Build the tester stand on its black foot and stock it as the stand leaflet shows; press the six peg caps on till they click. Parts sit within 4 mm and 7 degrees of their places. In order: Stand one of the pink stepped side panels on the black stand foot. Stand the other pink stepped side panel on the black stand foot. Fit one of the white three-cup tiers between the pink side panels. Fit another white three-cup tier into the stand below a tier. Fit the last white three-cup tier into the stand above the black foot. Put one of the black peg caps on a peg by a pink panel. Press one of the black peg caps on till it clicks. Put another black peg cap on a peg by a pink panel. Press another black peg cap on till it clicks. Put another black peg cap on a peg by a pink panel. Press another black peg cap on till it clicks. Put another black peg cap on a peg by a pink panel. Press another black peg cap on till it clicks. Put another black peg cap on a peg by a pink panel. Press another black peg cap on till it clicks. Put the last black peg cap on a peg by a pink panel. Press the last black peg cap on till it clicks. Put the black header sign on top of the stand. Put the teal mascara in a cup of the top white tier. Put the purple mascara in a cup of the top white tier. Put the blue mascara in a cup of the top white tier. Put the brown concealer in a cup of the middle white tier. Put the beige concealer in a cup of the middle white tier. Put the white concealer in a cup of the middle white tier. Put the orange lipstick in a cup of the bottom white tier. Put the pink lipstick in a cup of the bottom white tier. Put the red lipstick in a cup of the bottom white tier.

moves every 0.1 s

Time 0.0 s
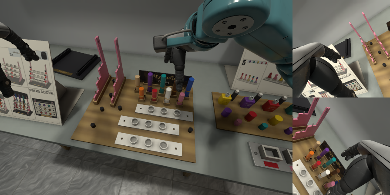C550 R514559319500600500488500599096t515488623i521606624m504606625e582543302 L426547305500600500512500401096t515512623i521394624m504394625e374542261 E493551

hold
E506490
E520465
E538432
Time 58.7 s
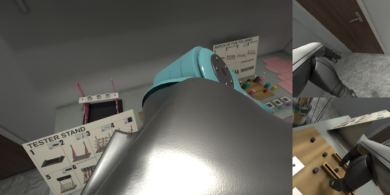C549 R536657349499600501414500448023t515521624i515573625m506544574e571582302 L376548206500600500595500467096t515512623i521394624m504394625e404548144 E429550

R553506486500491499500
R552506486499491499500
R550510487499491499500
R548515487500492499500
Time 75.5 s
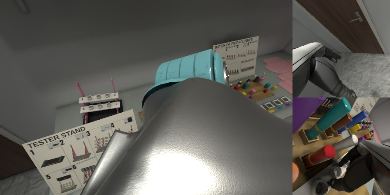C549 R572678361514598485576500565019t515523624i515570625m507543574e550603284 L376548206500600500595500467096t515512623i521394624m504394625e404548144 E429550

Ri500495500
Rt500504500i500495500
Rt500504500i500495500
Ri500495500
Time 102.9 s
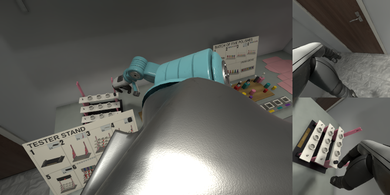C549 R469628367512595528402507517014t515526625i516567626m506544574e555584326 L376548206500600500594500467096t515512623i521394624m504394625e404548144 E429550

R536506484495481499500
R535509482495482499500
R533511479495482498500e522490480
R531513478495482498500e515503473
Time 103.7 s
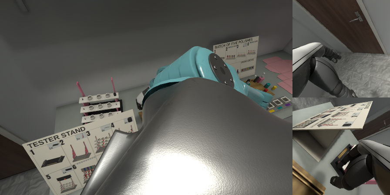C549 R496638348502598518408509463014t515526625i516567626m506544574e571579308 L376548206500600500595500467096t515512623i521394624m504394625e404548144 E429550

R526522473495481498500e505500486
R525524473495481498500e501504486
R523526473495481498500e500505487
R523527472495481498500
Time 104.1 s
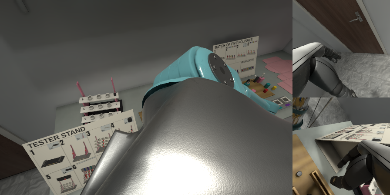C549 R506648336499599512422507438014t515526625i516567626m506544574e572581301 L376548206500600500595500467096t515512623i521394624m504394625e404548144 E429550

R524528470495481498500
R522529469495481499500
R520529468495481499500
R520528468495482498500
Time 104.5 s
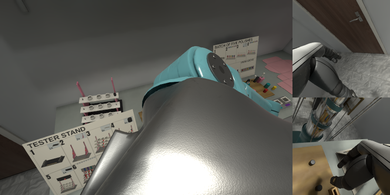C549 R515660323499600505442503419014t515526625i516567626m506544574e573580300 L376548206500600500595500467096t515512623i521394624m504394625e404548144 E429550

R518524472496484498500
R513519478497487499500
R508512486498492499500
hold
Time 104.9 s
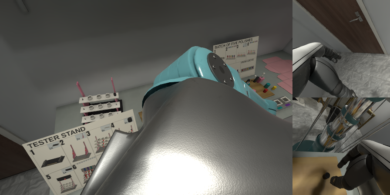C549 R521669313500600500458500409014t515526625i516567626m506544574e572581300 L376548206500600500595500467096t515512623i521394624m504394625e404548144 E429550

R500501499
hold
hold
R500506501
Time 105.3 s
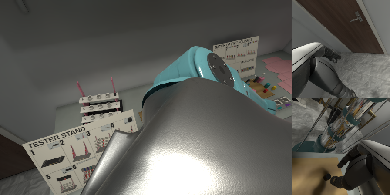C549 R521670313500600500459500409014t515526625i516567626m506544574e572582300 L376548206500600500595500467096t515512623i521394624m504394625e404548144 E429550

R501512501
R501519501
R500522501
R499519501
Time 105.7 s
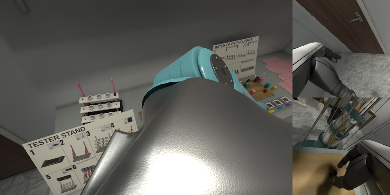C549 R521677313500600500458500409014t515526625i516567626m506544574e569585301 L376548206500600500595500467096t515512623i521394624m504394625e404548144 E429550

R500513500
hold
R500502500
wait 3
R501500499t500506500i500494500
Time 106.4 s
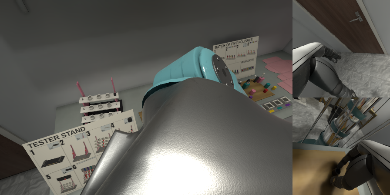C549 R521679313500600500458500409014t515526625i516567626m506544574e567587301 L376548206500600500595500467096t515512623i521394624m504394625e404548144 E429550

R501500498
Rt500506500i500493500
R500500499t500506500i500493500
Rt500505500i500493500
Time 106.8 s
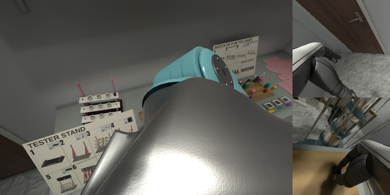C549 R522680313500600500458500409005t515532625i516561626m506544574e568586300 L376548206500600500595500467096t515512623i521394624m504394625e404548144 E429550

Rt500503499i500496499
Rt501507497i502493497m500500498
Rt501511496i502489495m500500497
Rm500500497
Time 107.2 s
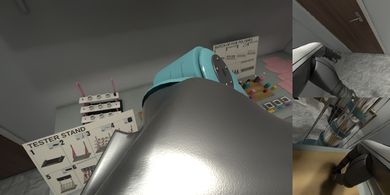C549 R522680313500600500458500409003t515533624i516559626m506544573e568586300 L376548206500600500595500467096t515512623i521394624m504394625e404548144 E429550

R500496500m500500497
R500489500m500500497
R497480504m500500497
R492472513500502500500
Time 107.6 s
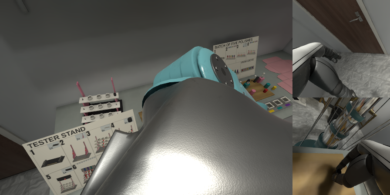C549 R521675313500600500458500409003t515533624i516558625m506544569e570584301 L376548206500600500595500467096t515512623i521394624m504394625e404548144 E429550

R486468523500504500500t501511497m500500497e502494511
R480469532500505500500
R476470538500506500500
R475471540500507500500m500500497
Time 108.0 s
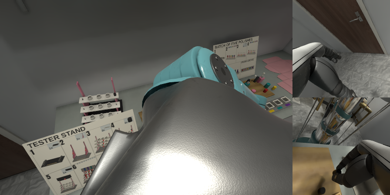C549 R514662326501600500452500412003t515533624i516558625m507544566e569582308 L376548206500600500595500467096t515512623i521394624m504394625e404548144 E429550

R474472540500507500500
R472473539500507500500
R467476537500507501500m500501498
R462479535500508501500
